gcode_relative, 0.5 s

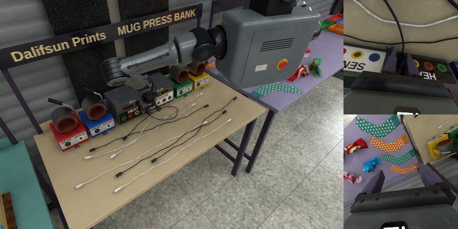R 541 -374 1342, 0 0 -100, 0 100 0, 94. L 339 436 850, 34 12 -93, -35 94 0, 26. Base. Camera -694 587 1730, 71 -22 -66, -30 -95 0

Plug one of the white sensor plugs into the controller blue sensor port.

T2 G91 G1 X-12.3 Y-13.5 Z27.9 A0.0 B0.0 C-2.4 S26.0
